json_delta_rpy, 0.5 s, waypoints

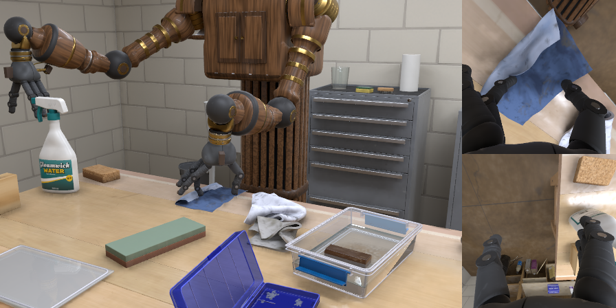R 661 -453 214, 0 0 -100, 0 100 0, 126, tips 0 -75 145, 23 74 147, 0 74 147, -23 74 147. L 530 139 19, -11 -13 -98, -65 76 -3, 76, tips 0 48 145, 23 -102 129, 0 -46 147, -23 -102 129. Camera 1571 800 436, -83 -49 -25, -51 86 -1

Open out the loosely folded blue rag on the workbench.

{"right": {"rotation": {"roll": 0.0, "pitch": 0.0, "yaw": -0.1}}, "left": {"position": {"x": 4.6, "y": -6.2, "z": -0.1}, "rotation": {"roll": -0.6, "pitch": 0.9, "yaw": 0.0}, "grip": 0.72, "thumb": {"thumb_x": 0.0, "thumb_y": 5.9, "thumb_z": 0.1}, "index": {"index_x": 0.0, "index_y": 0.6, "index_z": 0.8}, "middle": {"middle_x": 0.0, "middle_y": -6.6, "middle_z": 0.1}, "ring": {"ring_x": 0.0, "ring_y": 0.6, "ring_z": 0.8}}}
